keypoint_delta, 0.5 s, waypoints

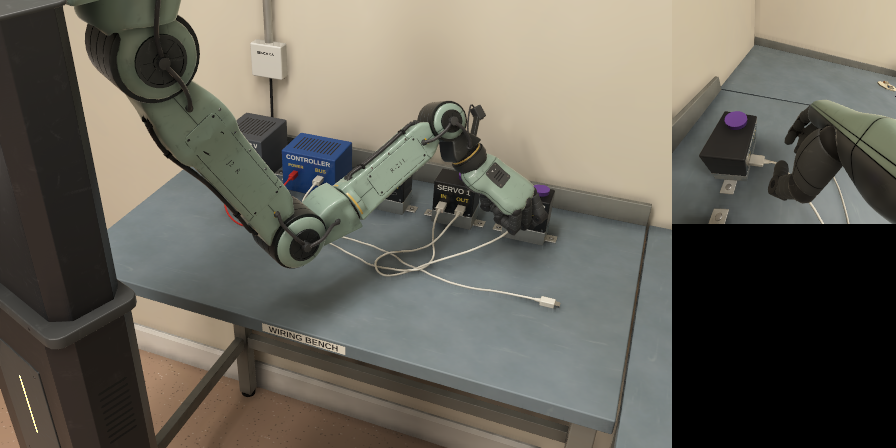R 337 782 1236, 19 93 31, 77 6 -64, 18, tips 22 30 128, 23 83 130, 8 52 89, -14 49 79. Base. Camera 861, 0 54 84, 100 0 0

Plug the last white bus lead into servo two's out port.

R495507440534491509502503478t500500500i500500500m500500500r500500499 B500500500
